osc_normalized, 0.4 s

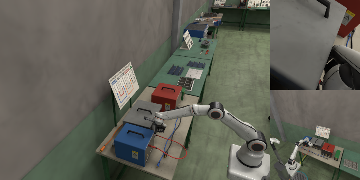R 796 26 65, 11 24 -96, 10 -97 -23, 0, tips 21 51 154, 26 80 156, 9 64 89, -14 61 80, -31 59 72. Base. Camera 353 1220 1318, 39 -76 -52, -89 -45 -3

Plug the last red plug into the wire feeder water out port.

[-0.015, -0.002, -0.002, 0.000, 0.000, 0.000, 0.99, -0.008, 0.003, 0.000, -0.002, 0.001, 0.006, 0.000, 0.000, 0.000, 0.000, 0.000, 0.000, 0.000, 0.000, 0.000, 0.002, 0.001, 0.000]
